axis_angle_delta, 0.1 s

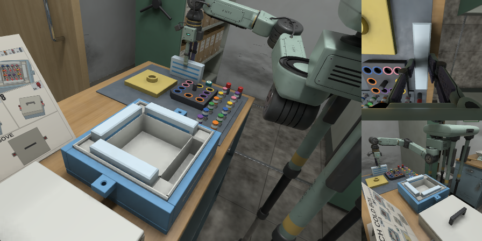R 673 -329 900, 0 0 -100, 1 -100 0, 33. Base. Camera 281 576 1260, 31 -75 -58, -87 -47 13

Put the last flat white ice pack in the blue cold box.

position: -0.3 0.5 1.8; gripper: 2.3
base: 0.0 0.0 0.0
